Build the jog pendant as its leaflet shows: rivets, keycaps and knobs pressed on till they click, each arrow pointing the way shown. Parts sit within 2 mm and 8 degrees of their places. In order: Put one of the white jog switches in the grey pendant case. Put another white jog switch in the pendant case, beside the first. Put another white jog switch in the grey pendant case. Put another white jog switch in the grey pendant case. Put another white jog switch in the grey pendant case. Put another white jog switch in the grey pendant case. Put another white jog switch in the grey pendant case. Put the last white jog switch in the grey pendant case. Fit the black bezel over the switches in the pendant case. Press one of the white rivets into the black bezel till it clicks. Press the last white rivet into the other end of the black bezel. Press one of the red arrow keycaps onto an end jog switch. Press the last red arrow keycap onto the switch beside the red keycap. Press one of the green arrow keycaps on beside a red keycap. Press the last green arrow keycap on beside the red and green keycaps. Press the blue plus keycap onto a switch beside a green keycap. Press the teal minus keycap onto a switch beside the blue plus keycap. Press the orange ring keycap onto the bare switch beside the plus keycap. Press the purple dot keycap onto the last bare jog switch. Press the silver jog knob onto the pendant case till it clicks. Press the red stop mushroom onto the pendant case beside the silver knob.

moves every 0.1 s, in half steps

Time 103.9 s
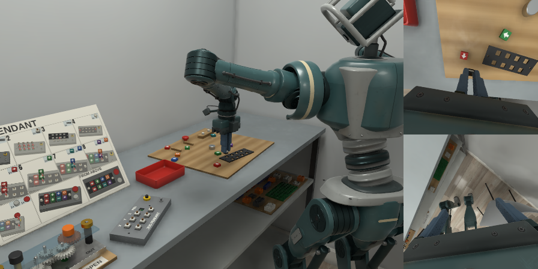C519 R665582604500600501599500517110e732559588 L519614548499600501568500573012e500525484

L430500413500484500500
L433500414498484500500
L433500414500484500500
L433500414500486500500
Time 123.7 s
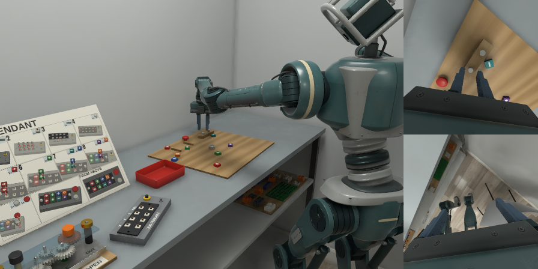C519 R665582604500600501599500517110e732559588 L500621633500600500597500476028e514567559

hold
hold
hold
hold
hold
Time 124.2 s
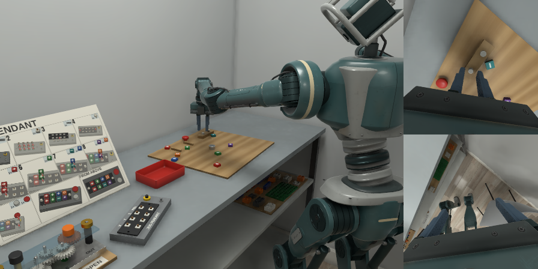C519 R665582604500600501599500517110e732559588 L500621633500600501597500476028e514568559

L500504498
L500510498
L500516498500498500500
L500520500
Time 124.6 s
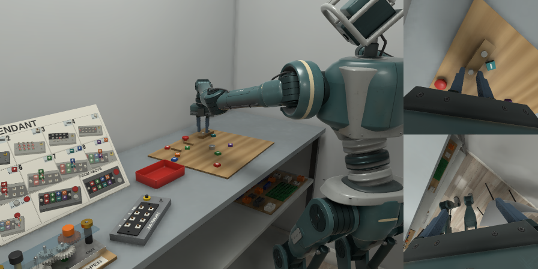C519 R665582604500600501599500517110e732559588 L500624632500600501597500477028e514568558

L500516500
L500508500
hold
hold
L500500500500500500473
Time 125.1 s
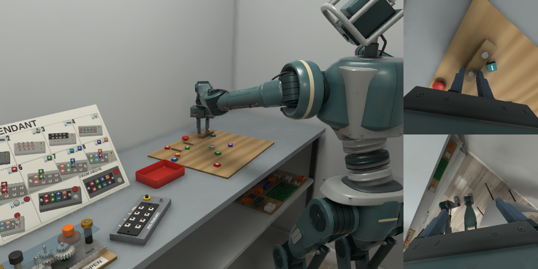C519 R665582604500600501599500517110e732559588 L500625632500600501597500477028e514569559

hold
hold
hold
hold
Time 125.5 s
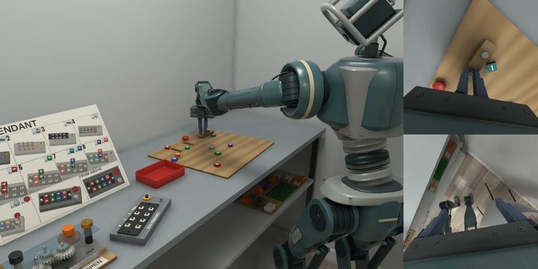C519 R665582604500600501599500517110e732559588 L500625632500600501597500477012e514569559

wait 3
L500490500
L500476500
L497452494
L496438487
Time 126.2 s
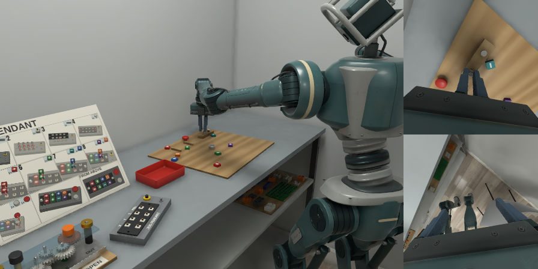C519 R665582604500600501599500517110e732559588 L500622632500600501597500477012e513567558

L489448459
L484468432
L476488407
L474498397
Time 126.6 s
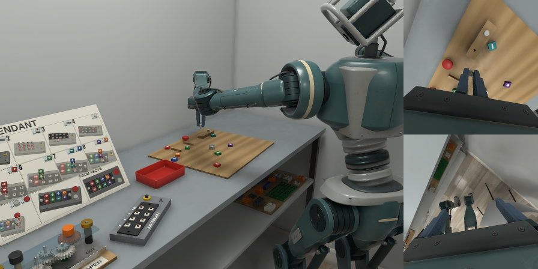C519 R665582604500600501599500517110e732559588 L497612620500600501597501477012e503566545

L474502393
L476502393
L473502391
L473502391
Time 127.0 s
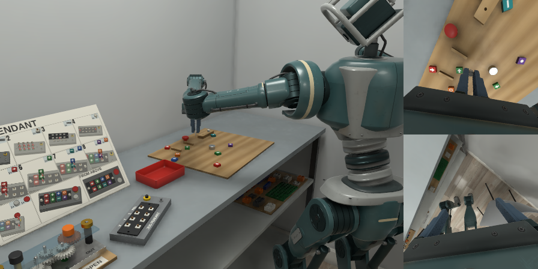C519 R665582604500600501599500517110e732559588 L492612600499600501597501477012e495562522

L474502393
L474502393
L474500395498500498500
L474500393
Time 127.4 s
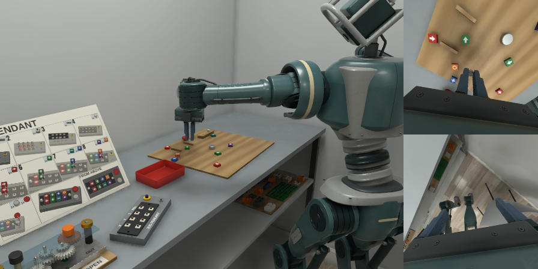C519 R665582604500600501599500517110e732559588 L486612577499600501597501477012e493548500

L476502395
L476500395e527426422
L474500395e533434429
L474500395
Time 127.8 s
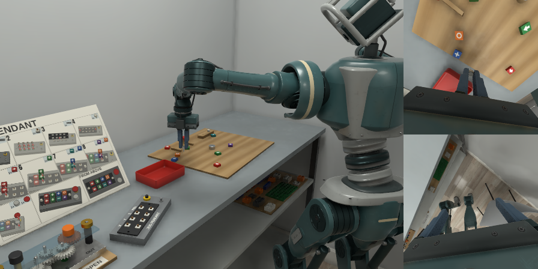C519 R665582604500600501599500517110e732559588 L480612552499600501597501477012e498532484

L474500393
L474500395500498500500
L474500395
L474500397
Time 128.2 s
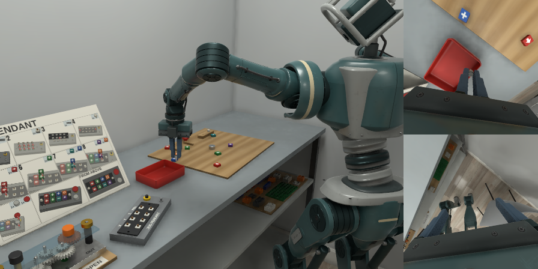C519 R665582604500600501599500517110e732559588 L474612529499600501597501478012e507521472

L472500397e539484453
L472500395
L474500395
L474500395
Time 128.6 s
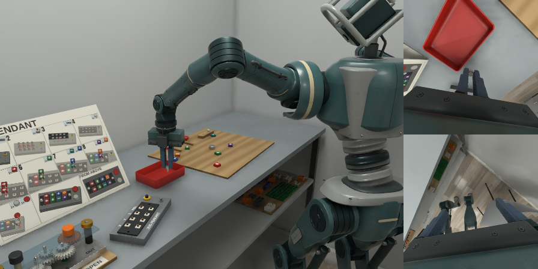C519 R665582604500600501599500517110e732559588 L469612507499600501597501478012e515518462

L472500397
L472500397e528510465
L474500397e525516467
L474502397e521518470
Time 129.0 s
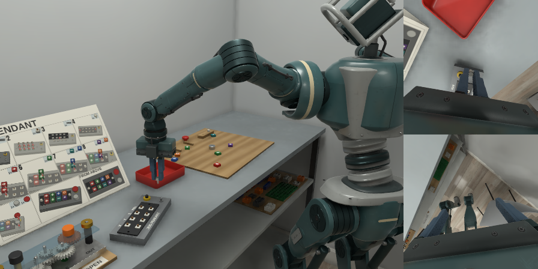C519 R665582604500600501599500517110e732559588 L464612488499600500597501478012e521520455

L479510412
L483518436
L490524463
L493526485
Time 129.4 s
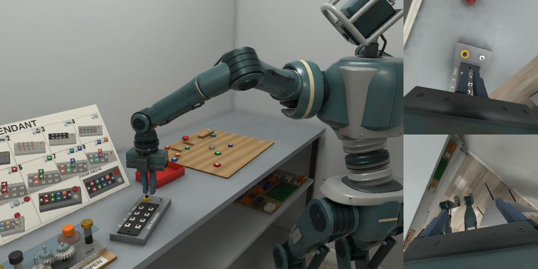C519 R665582604500600501599500517110e732559588 L460615471499600500597501478012e523524452

L498520498
L500510500
L502504500
hold
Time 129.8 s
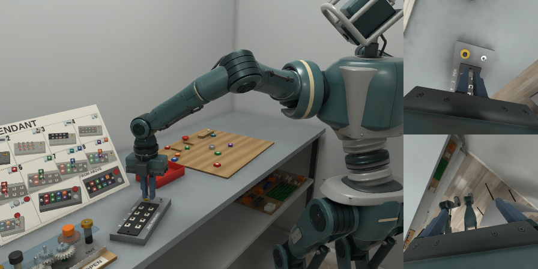C519 R665582604500600501599500517110e732559588 L459619470499600500597501478012e522525452

hold
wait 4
L498502500
L498506500
L500508502
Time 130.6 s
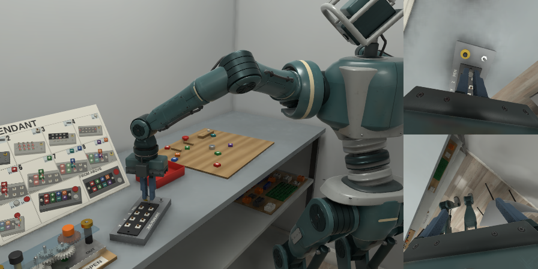C519 R665582604500600501599500517110e732559588 L459619470499600500597501478012e521525452

L500508502
L500508500
L500508500
hold
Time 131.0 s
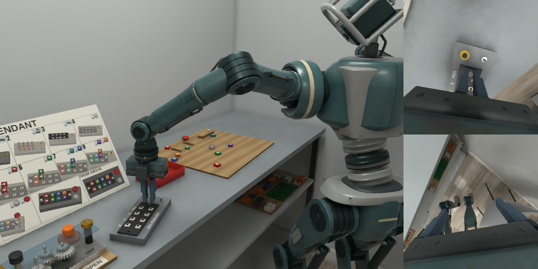C519 R665582604500600501599500517110e732559588 L459621470499600500597501478012e521526452

hold
hold
L500506500
L500510500
L500514500
